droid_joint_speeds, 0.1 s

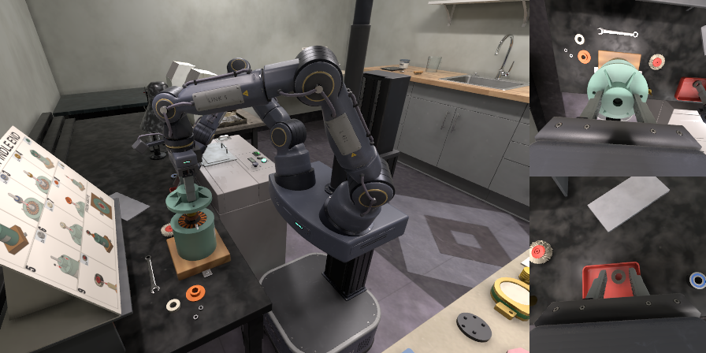R joints 68 36 57 121 -102 30 58, 475 -337 813, 54 0 -84, 0 -100 0, 40. L joints -34 42 -5 71 -15 79 34, 500 -2 985, -1 0 -100, -1 -100 0, 54. Torso joints 440. Base. Camera 609 622 1366, -41 -77 -49, -88 48 0

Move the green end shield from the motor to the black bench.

[0.00, 0.00, 0.00, 0.00, 0.00, 0.00, 0.00, 0.64, -0.05, -0.03, 0.01, -0.29, 0.01, 0.32, -0.03, 0.60, 0.000, 0.000, 0.000, 0.00]
